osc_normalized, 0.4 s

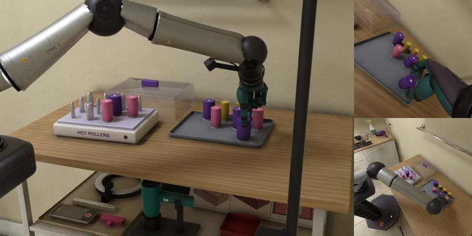R 506 -521 68, 0 0 -100, 100 9 0, 48, tips 15 15 124, 24 78 125, 6 78 125, -10 40 66, -21 39 59. Base. Camera -653 -699 488, 90 29 -34, 30 -95 -2

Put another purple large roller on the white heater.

[-0.002, 0.000, -0.024, 0.000, 0.000, 0.000, 0.01, 0.000, 0.000, 0.000, 0.000, 0.000, 0.000, 0.000, 0.000, 0.000, 0.000, 0.000, 0.000, 0.000, 0.000, 0.000, 0.000, 0.000, 0.000]
